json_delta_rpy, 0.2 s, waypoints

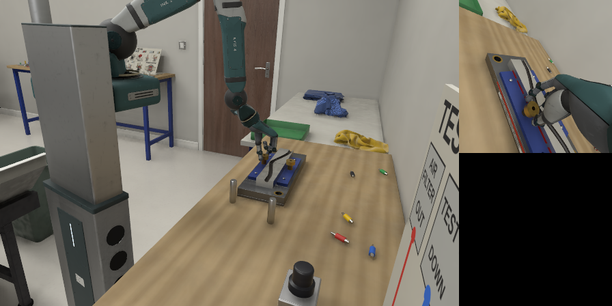R 391 -339 76, 0 0 -100, 68 -74 0, 7, tips -4 31 124, 33 62 125, 6 45 70. Base. Camera -550 -836 490, 77 53 -36, 58 -81 4

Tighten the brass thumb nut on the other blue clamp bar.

{"arm": {"position": {"x": 0.0, "y": -0.1, "z": 0.0}, "grip": 0.00, "thumb": {"thumb_x": 10.2, "thumb_y": 9.8, "thumb_z": -0.5}, "index": {"index_x": -6.7, "index_y": -10.6, "index_z": -2.7}, "middle": {"middle_x": 0.0, "middle_y": 0.0, "middle_z": -0.8}}}
